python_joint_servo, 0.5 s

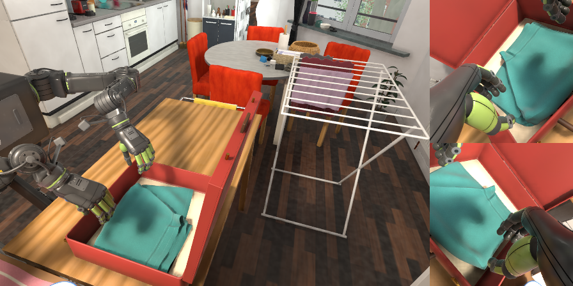R joints 95 45 -88 111 68 -71 52, 503 -124 150, -3 -1 -100, 95 32 -3, 42, tips 15 18 124, 21 76 125, 4 75 125, -13 76 122, -27 78 109. L joints 88 36 -80 108 64 -78 55, 504 75 149, -4 1 -100, -95 32 4, 42, tips 15 -19 125, 21 -75 125, 4 -75 125, -13 -76 122, -28 -78 109. Torso joints 328. Base. Camera 929 -475 724, -22 78 -59, 96 29 3
right.servo_j([1.655, 0.784, -1.533, 1.945, 1.185, -1.239, 0.905])
right.gripper.move(0.042)
right.move_thumb(0.015, 0.018, 0.124)
right.move_index(0.021, 0.076, 0.125)
right.move_middle(0.004, 0.075, 0.125)
right.move_ring(-0.013, 0.076, 0.122)
right.move_little(-0.027, 0.078, 0.109)
left.servo_j([1.543, 0.629, -1.393, 1.893, 1.109, -1.369, 0.955])
left.gripper.move(0.042)
left.move_thumb(0.015, -0.019, 0.125)
left.move_index(0.021, -0.075, 0.125)
left.move_middle(0.004, -0.075, 0.125)
left.move_ring(-0.013, -0.076, 0.122)
left.move_little(-0.028, -0.078, 0.109)
torso.move(0.328)
base.move(0.000, 0.000, 0.000)

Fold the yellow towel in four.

right.servo_j([1.726, 0.804, -1.498, 1.986, 1.235, -1.284, 0.913])
right.move_thumb(0.015, 0.018, 0.125)
right.move_index(0.021, 0.075, 0.125)
right.move_middle(0.004, 0.076, 0.125)
left.servo_j([1.604, 0.638, -1.347, 1.933, 1.153, -1.423, 0.970])
left.move_index(0.021, -0.075, 0.126)
left.move_middle(0.004, -0.076, 0.125)
